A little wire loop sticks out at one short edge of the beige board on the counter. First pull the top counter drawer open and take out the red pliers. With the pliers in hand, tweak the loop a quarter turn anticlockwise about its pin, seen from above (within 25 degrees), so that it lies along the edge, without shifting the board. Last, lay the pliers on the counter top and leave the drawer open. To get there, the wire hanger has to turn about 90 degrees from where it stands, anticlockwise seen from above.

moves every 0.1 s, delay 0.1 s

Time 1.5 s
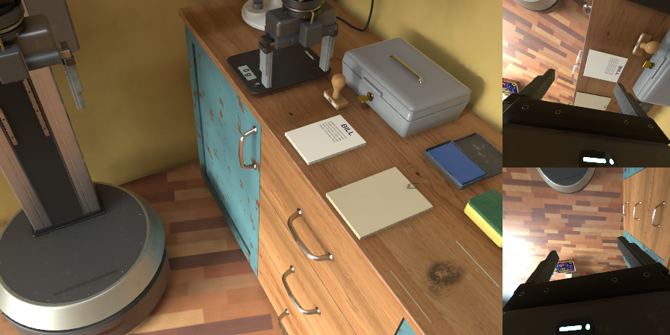C547 R427605373500600500590500544110e364526371 L522628429500600500590500544110e508537486

hold
L499502499498500499500
L497505498496501498500
L495511497492502497500
L493517495487502496500
L491522493483502494500
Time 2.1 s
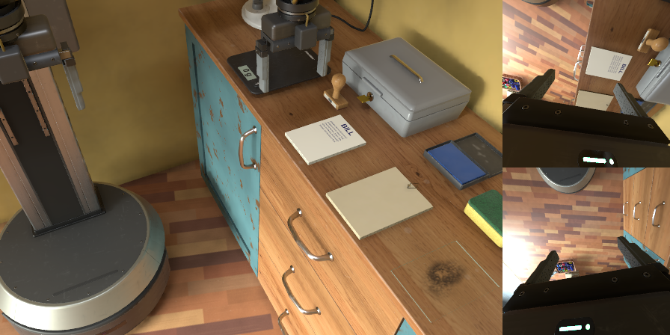C547 R427605373500600500590500544110e364526371 L520631428503600492591501542110e509540490

L490523492482503493500
L489523491482503493500
L490522492482502494500
L490521492483502494500e505567532
L490518491486503494500e501547523
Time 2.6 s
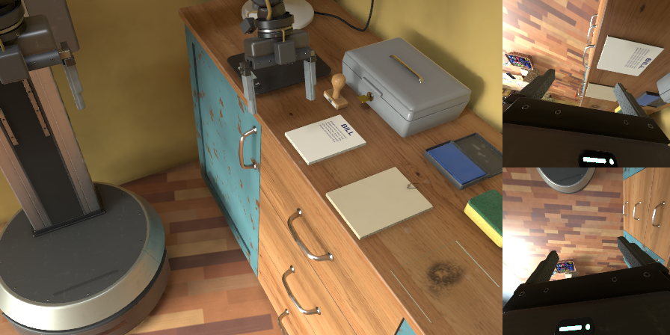C547 R427605373500600500590500544110e364526371 L515642424513591461593503538110e514563508

L491516491488503495500
L489519487490502494489
L487527480493502492500
L486531475498502491468e509593474
L489528474502501492500
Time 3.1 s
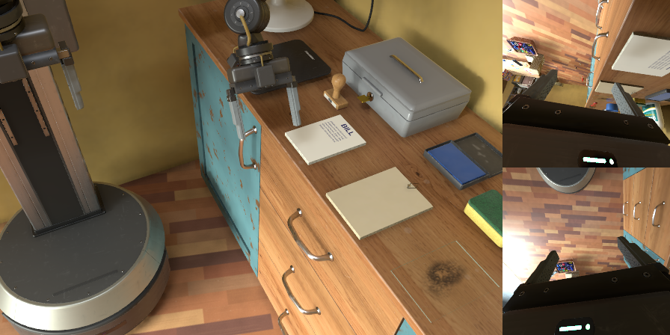C547 R427605373500600500590500544110e364526371 L510654417521581446594498533095e515583513

L491522473505500493472e503572442
L492518475507500494500e506529442
L492514479508500495500e509497447
L495512483507499495500e509482453
L496514484507499495479e508479454
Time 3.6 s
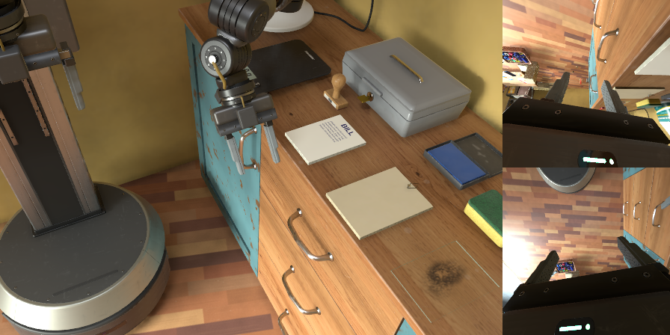C547 R427605373500600500590500544110e364526371 L505664404529583453594485531060e518610488

L496519482508499495500e503481447
L495523478509499494485e498481438
L501530480508498491500e494487441
L510538486506497488500e491498452
L520544498502496487500e491514477
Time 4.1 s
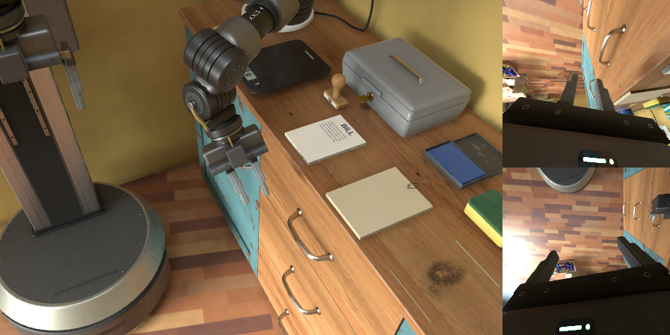C547 R427605372500600500590500544110e364526371 L505678393543583465589467531031e518601456

L527545508498496487500
L530542513496496489500
L528537510496497492500
L524530504498498495500
L521525498499499497500e500505507
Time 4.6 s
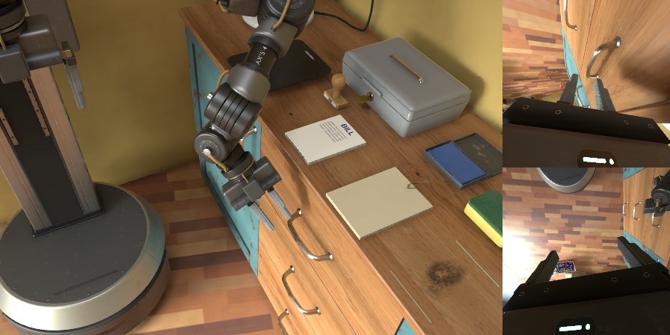C547 R428605373500600500590500544110e364526371 L518696396558574465581454538031e517610461

L519523494e499503500
L518522491e498504496
L515520492e497506495
L513517493e497505494
L508511496
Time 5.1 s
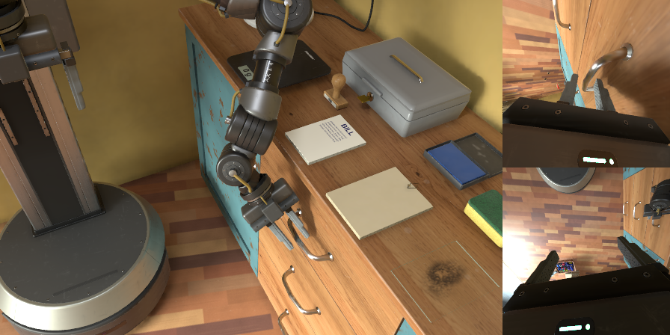C547 R428605373500600500590500544110e364526371 L527707392560572466579453539031e516613460

L503505499
L500502501
L500500501500500500469
hold
hold
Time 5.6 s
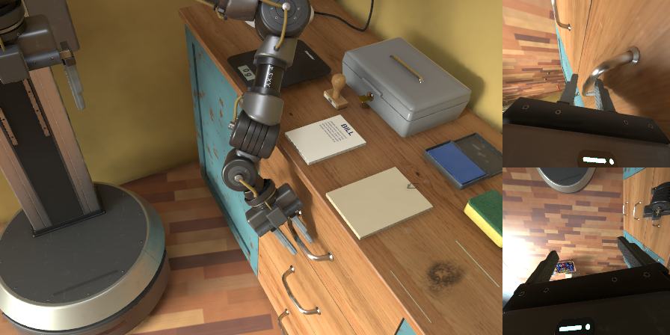C547 R428605373500600500590500544110e364526371 L529709391560572465580453538031e516614459

hold
hold
hold
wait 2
L495500498
L490500496
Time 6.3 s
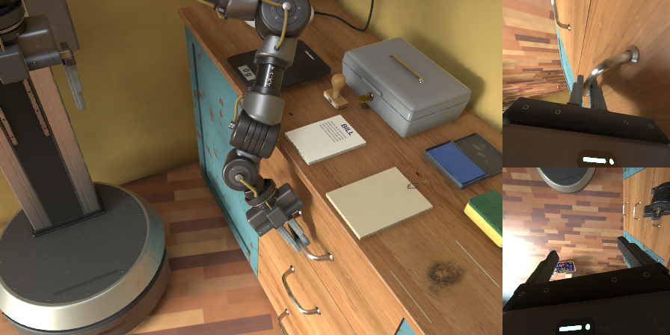C547 R428605373500600500590500544110e364526371 L529709391559573465580453538012e516614459

L479500491
L467500485
L453500479e486519474
L447500476e482523470
L446500475e477528469
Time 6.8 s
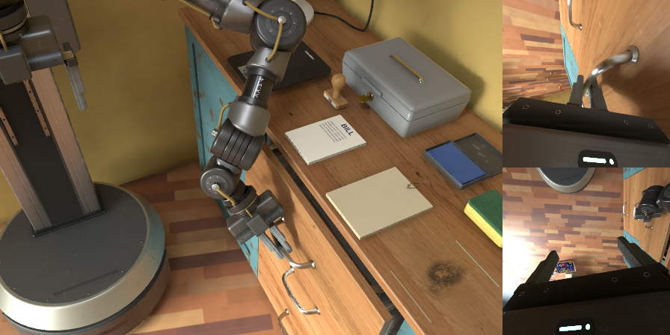C547 R428605373500600500590500544110e364526371 L517709385560573466579452538012e513618454

L447500475e472533469
L447501475e467536470
L446501474e461540472
R498499500 L444500473e454548478
L445500473e449553487
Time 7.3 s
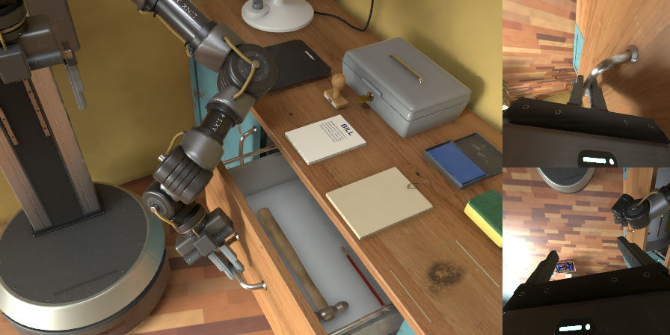C547 R428605373500600500590500544110e364526371 L492709374560573466579452538012e498634439

L446501474e446550494
L447501475e450538495
L448501475e456527491
L450501476e463517487
L456501479e470509484
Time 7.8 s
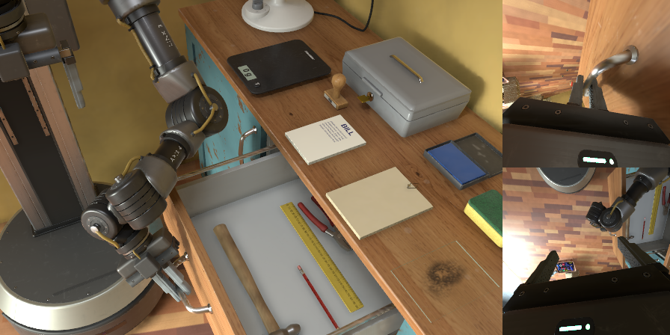C547 R427605373500600500590500544110e364526371 L467709361560572466579452537012e473656434

L464501483e475503483
L475501488
L484501492
L491501496
hold
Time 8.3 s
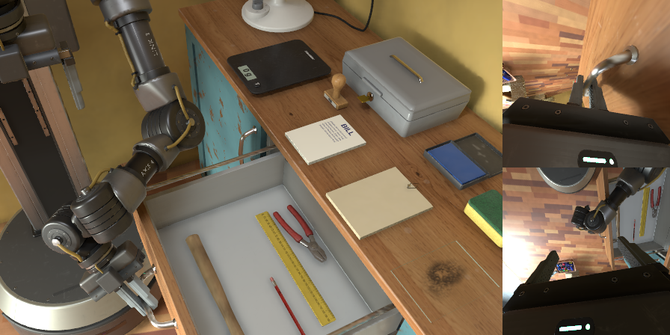C547 R427605373500600500590500544110e364526371 L454709355560573466579452537012e462658427

hold
hold
L498501499499499500519
hold
hold
hold
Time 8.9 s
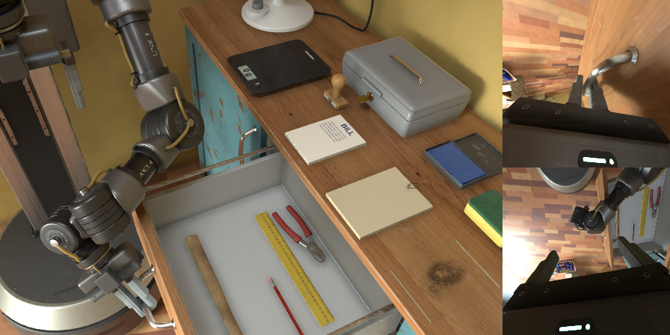C547 R428605373500600500590500544110e364526371 L453709355560572466579452538022e461658427

hold
hold
L497496502
L492490504
L486481507500502499500
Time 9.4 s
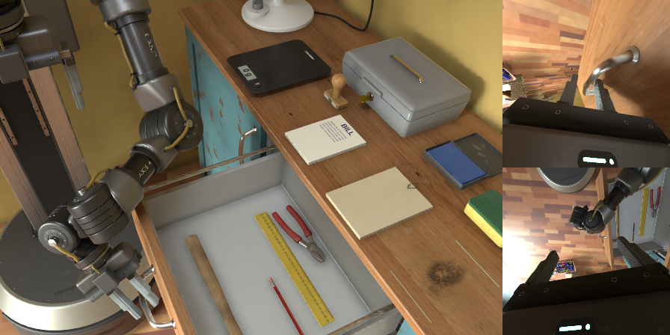C547 R428605373500600500590500544110e364526371 L452708355560572466579453538031e461659427

L483469508501506497500e481519519
L489465505501510494500e490513515
L500469498502514491500e505502506
L508474492503516489500e514494499
L510475489504517489500e520490497
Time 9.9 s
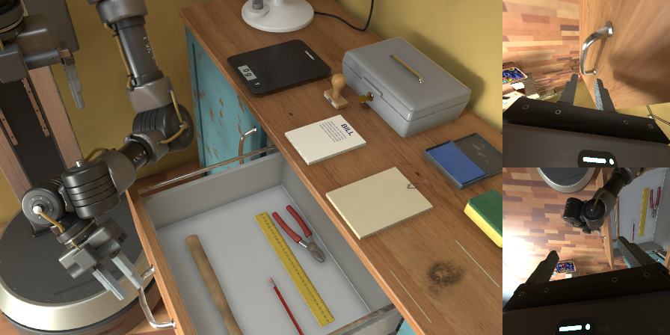C547 R427605373500600500590500544110e364526371 L448694356560568458580445524031e455665434

L509475489503517489500e521489497
L509475489503518489500e521489497
L509475490503518490500e523487497
L509475490503517490500e523486497
L509476490503517490500
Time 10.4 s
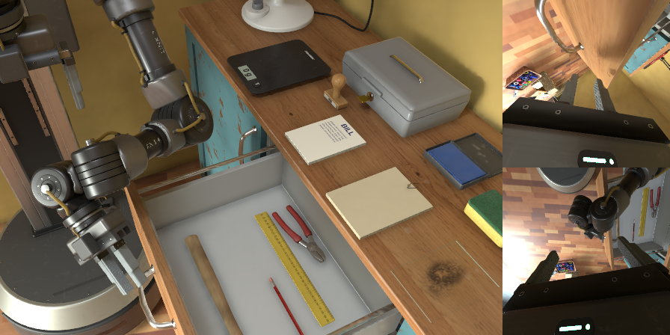C547 R427605373500600500590500544110e364526371 L453680350556559442570429494031e468658432

L508476489504518489500e523484497
L508477490504518489500e524483498
L508479493504518490500e525482500
L509482497505518491503e525483504
L510486500506517492500e527482508
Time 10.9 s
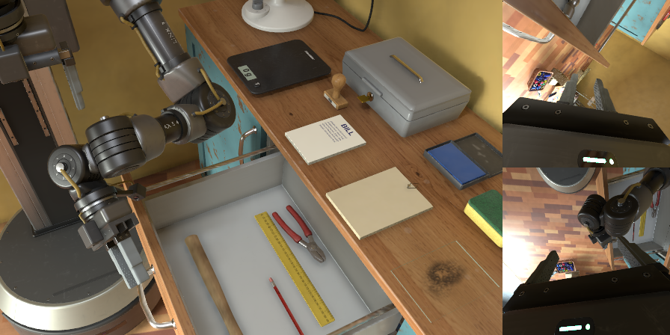C547 R427605373500600500590500544110e364526371 L457670346547555431552419472031e477652432

L510491504507517492497e528484512
L510495508507518493500e527486516
L510498512508518493495e524489518
L511499513508517493500e523487517
L511500513509517493500
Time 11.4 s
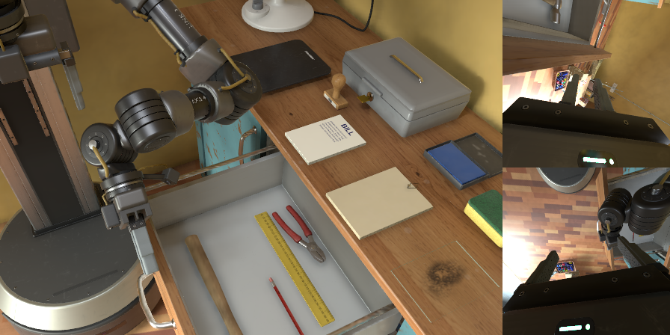C547 R428605373500600500590500544110e364526371 L462667350532559426528419448027e490644438

L511500513509518493500
L512502514510517494497
L513505517511516494507e522478515
L516509519513515494500e523471511
L518513522515513494500e524464508
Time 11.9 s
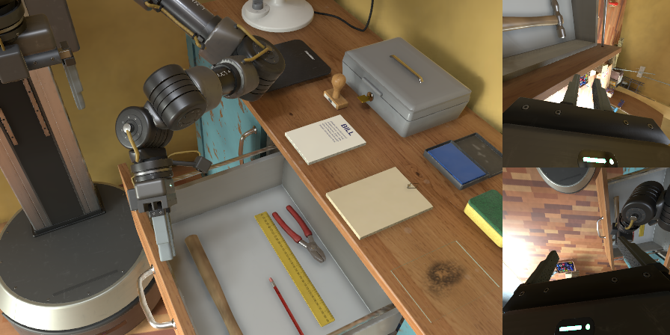C547 R428605373500600500590500544110e364526371 L468668358518569429500428430024e502635446

L520517524516511494500e519464504
L522519525518509494500e516465500
L522521526519508495500e512469498
L523521527519507495500e510470497
L523522528519507494500e507473495
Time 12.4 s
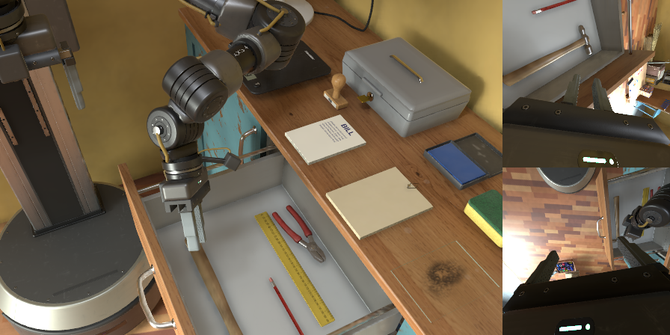C547 R428605373500600500590500544110e364526371 L479677370514585450480453414024e511618448

L523521527518507494500e505476494
L523521527519507494500e504476491
L523521527519507494500e501480488
L523520527519507494500e499482486
L523520528519507494500e497485485
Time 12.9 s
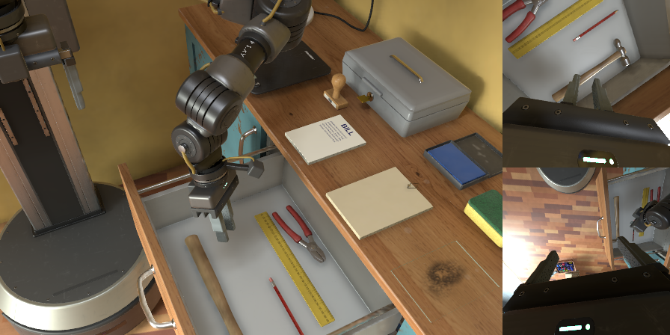C547 R428605373500600500590500544110e364526371 L492690386520596481464489407024e514604444

L524519528519507494500e495484482
L524520528519508494500e493487480
L524519526518507494500e491490478
L523518526518507494500e489492476
L520514522515506495500
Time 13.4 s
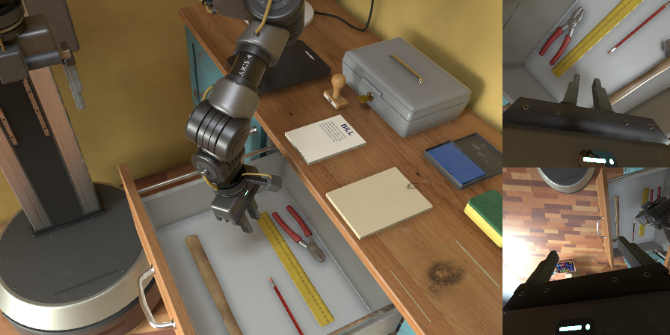C547 R428605373500600500590500544110e364526371 L504700400529595509453523415024e510598434

L514510516511504496500
L508506509506502498500
L503502504503501499500
hold
L499500500
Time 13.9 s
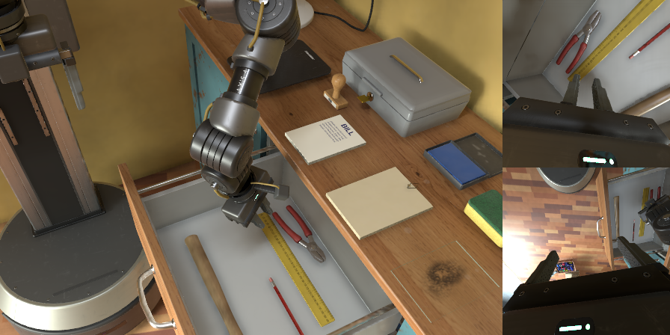C547 R428605373500600500590500544110e364526371 L509703405533593518451534420024e508599431

hold
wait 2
L502504501500503500500
L505509502500506500503
L509517504500510500500
L513523504500514499497
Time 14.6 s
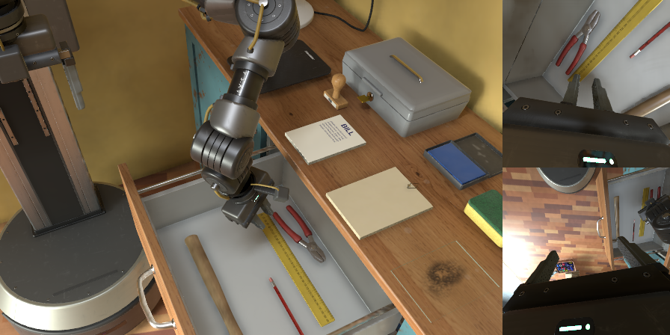C547 R427605373500600500590500544110e364526371 L509705405534593517447534422024e508600432

L515528505499516499500
L515527506499516500500e506518519
L517522508499512501500e507515521
L519516508499508501500e507509520
L519511508498504502500
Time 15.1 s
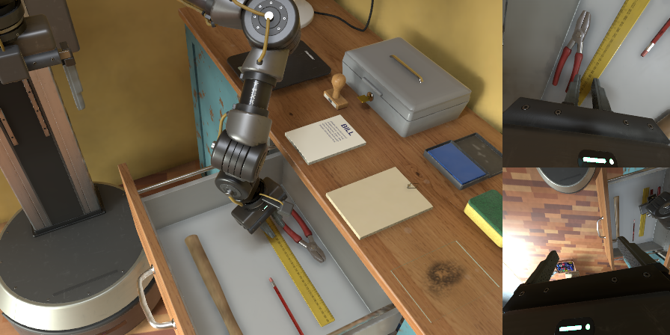C547 R427605373500600500590500544110e364526371 L517717408537592508430534437021e511608439

L517509508498501502500
L513508506498500503500
L508509503498500504500
L504509501497500505500
L502509500497500506500
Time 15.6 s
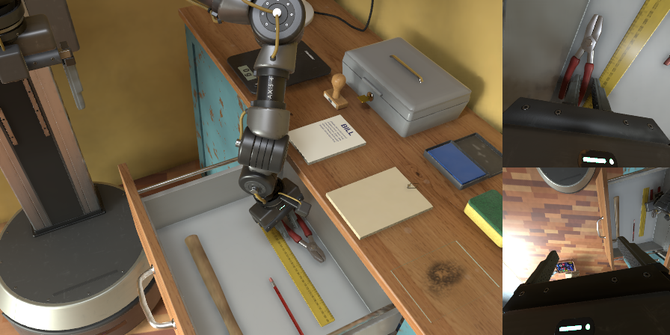C547 R428605373500600500590500544110e364526371 L524723411533594505427529438021e513609446

L502508500497500505500
L502507499498500504500
L501505500
L501503500499500501479
hold
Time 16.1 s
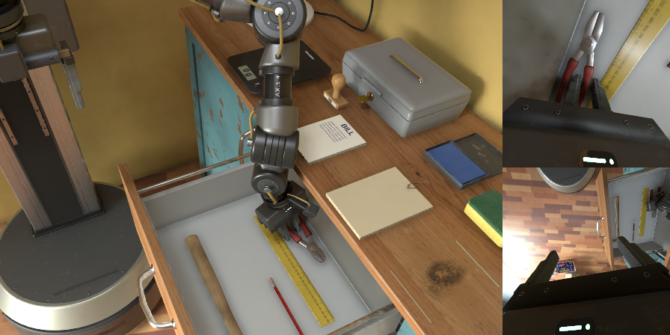C547 R427605373500600500590500544110e364526371 L525726411526597501425520438021e514610449

hold
hold
hold
hold
L496497499
L491489497
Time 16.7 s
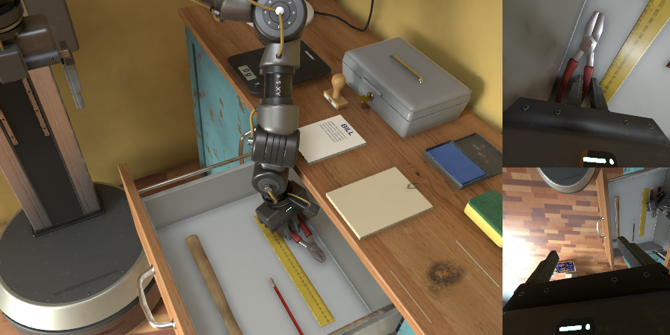C547 R427605373500600500590500544110e364526371 L525726411525597500424520438015e514610450

L480480491
L471472485501500500500
L473462483503502499500
L483453486505504499500e499472482
L492446489506505498500
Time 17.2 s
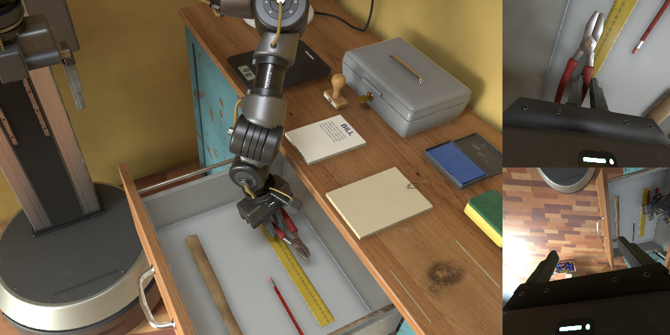C547 R427605373500600500590500544110e364526371 L515713405526597502424522439015e514605446

L497444492506505498500
L499443493506505498500
L500444493507506498500e498464489
L500443492507506498500e494456486
L502443493507506498500e490449484
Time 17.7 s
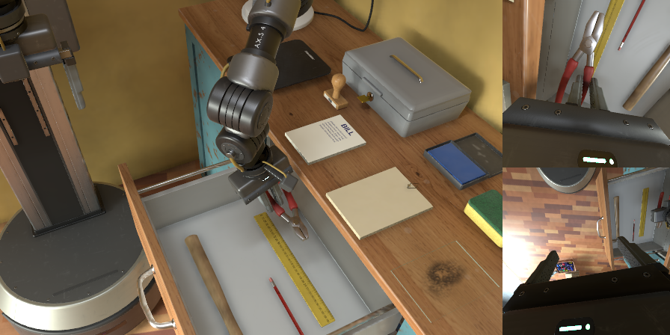C547 R428605373500600500590500544110e364526371 L513685401529595509419529450015e514588441

L509444495507506498500e490452489
L519447498508507498500e491455496
L532458504508508498500e494463503
L543469508507508498500e498475509
L551480511506508499500e503488513
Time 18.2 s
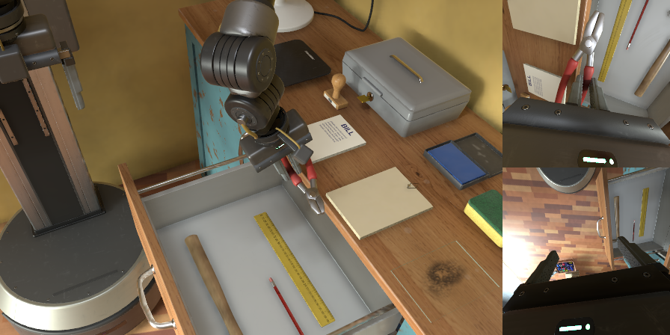C547 R427605373500600500590500544110e364526371 L523660401533593517414537464015e510565438

L554487512505507499500
L555491513505507499500
L554493514506507499500
L554494515507507499500
L554496515507507499500
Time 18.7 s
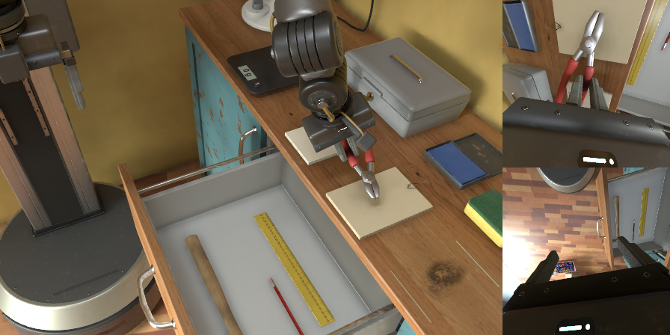C547 R428605373500600500590500544110e364526371 L550655407535591522411540480015e512563444

L552497514507507499500e501517492
L549498514507506499500e500521490
L537498511505505499500e500519489
L525499508504503499500e499516493
L511499504502502499500e500509497
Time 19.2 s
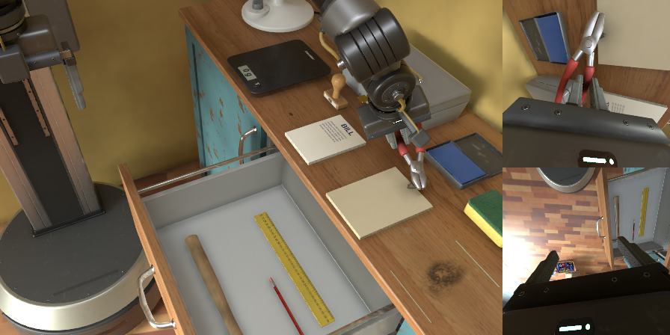C547 R428605373500600500590500544110e364526371 L574654414538588528409541493015e513571440

L504499502e500503498
hold
L500499500
hold
hold
L499499501503500500500
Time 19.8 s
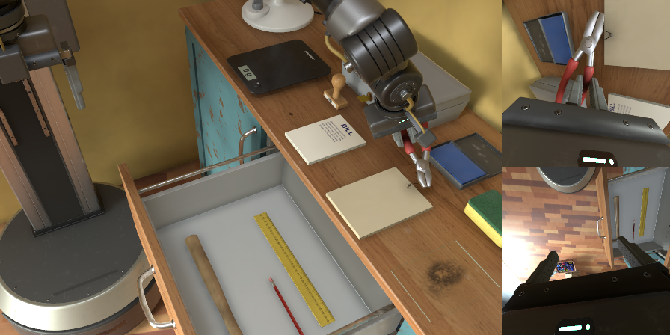C547 R428605373500600500590500544110e364526371 L576654415538588528409541495015e512573439

L498499503505500500500
L498500503507500500500
L498500504508500500500
L498503503506500500500
L499505501
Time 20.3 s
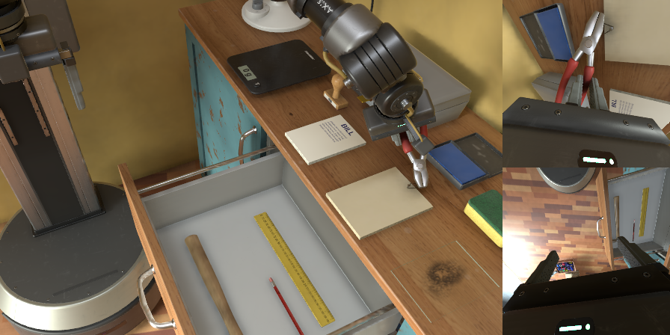C547 R428605373500600500590500544110e364526371 L575655416538585537409541499015e510576433

L499506502
L499505502
L498503504
L497501505
L496499507
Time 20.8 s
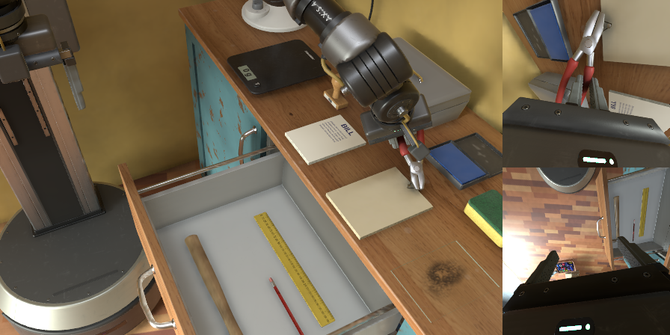C547 R428605373500600500590500544110e364526371 L575658418538584538409541499015e510578433

L496499507
L496499507
L496499507
L496499507
L495499506
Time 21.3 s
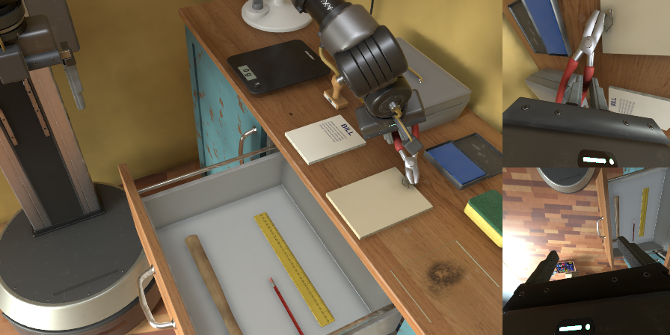C547 R428605373500600500590500544110e364526371 L573658421538585538409541499015e512575438

L495499506
L496499505
L497498503
hold
L499499500
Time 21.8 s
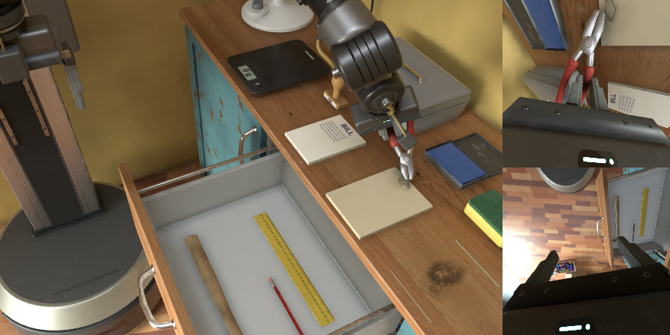C547 R428605373500600500590500544110e364526371 L571658424538585538409541499015e514574442

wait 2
L499497500500497500500
L498494500499494501500
L498492500497490501500
L498491500496486501500
L500495499494484500500
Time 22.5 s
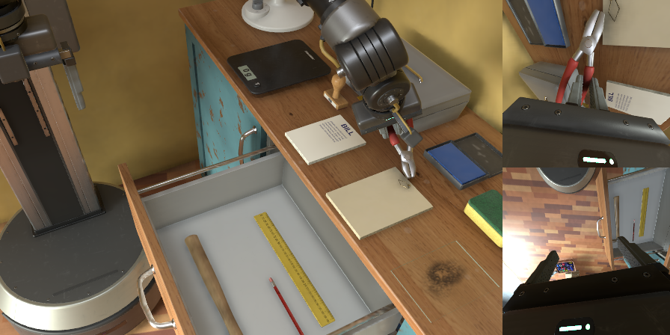C547 R428605373500600500590500544110e364526371 L571656424533586539409540488015e513574439

L502499498492484500500
L503504499490485499500
L503506499488487499500
L503509500485491499500
L503511499483495499500
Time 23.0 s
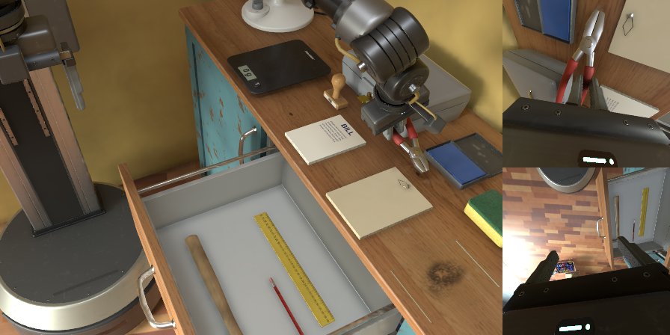C547 R428605373500600500590500544110e364526371 L572657423524591533415536461015e513577440

L503513499481497498500
L502514499481497498500
L501517499484496499500
L500518499488495500500
L500517498493497500500
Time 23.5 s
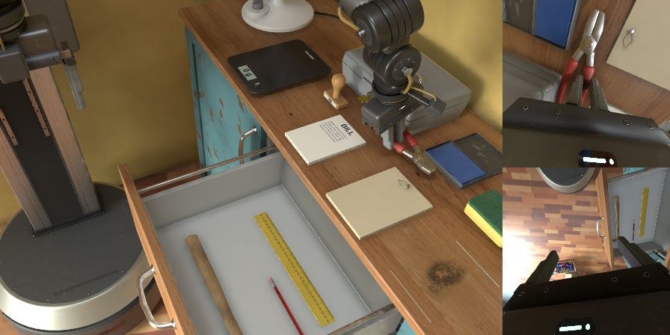C547 R428605373500600500590500544110e364526371 L573664423524597506420524446015e520578463

L499512499
L499506500
hold
hold
hold
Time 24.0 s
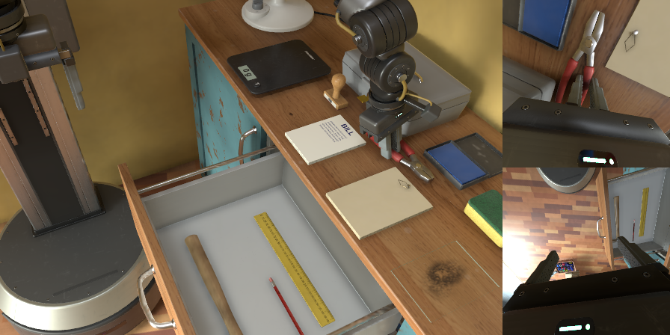C547 R427605373500600500590500544110e364526371 L573670422524597501421520442015e521581466

L500501501500499500514
L500501501500499500509
hold
hold
L499500499
L500494499
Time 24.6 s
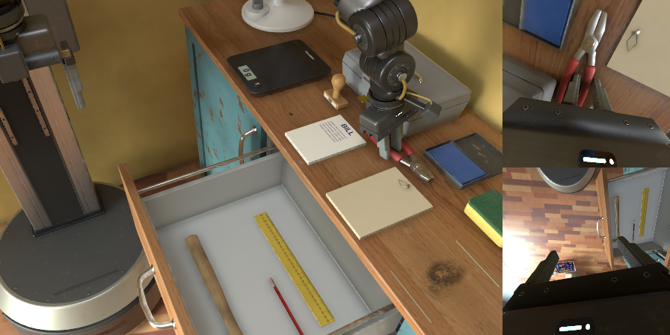C547 R427605373500600500590500544110e364526371 L573669423524597501422520441023e521581467

L499485499500500500507
L493471502
L487460505500500500516
L482455507
L480458508500500500504
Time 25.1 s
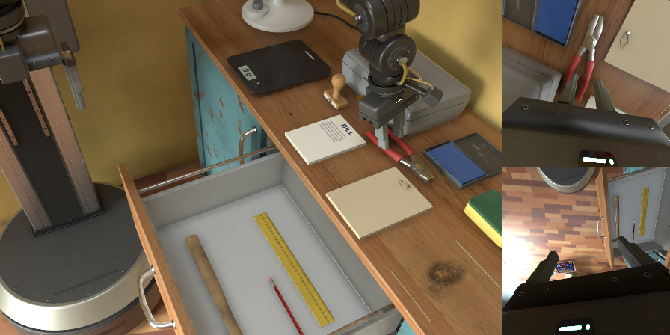C547 R428605373500600500590500544110e364526371 L571659423524597501422520441039e521576471

L483468507e498483516
L489478504e498487509
L494489502501500501500e499494502
hold
hold
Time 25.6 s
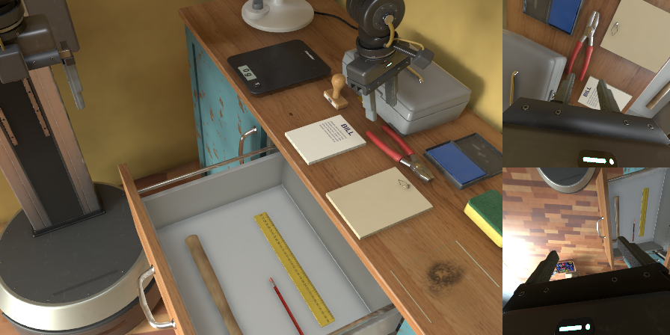C547 R427605373500600500590500544110e364526371 L564645426525597500421520441043e520569478

hold
hold
hold
hold
hold
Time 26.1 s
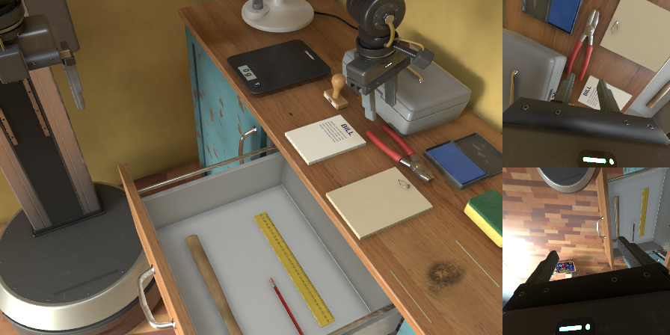C547 R428605373500600500590500544110e364526371 L564645426524597501421520442043e520569478

hold
hold
hold
hold
hold
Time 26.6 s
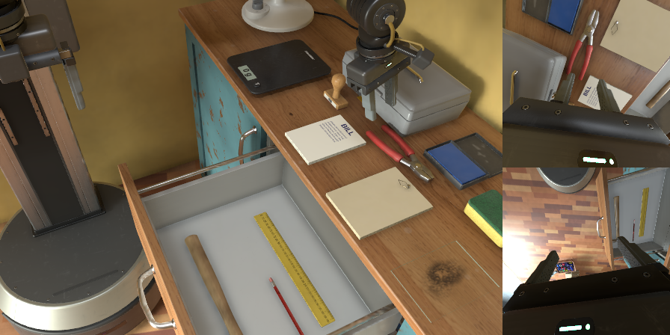C547 R428605373500600500590500544110e364526371 L564645426524597501421520442043e520569478

done
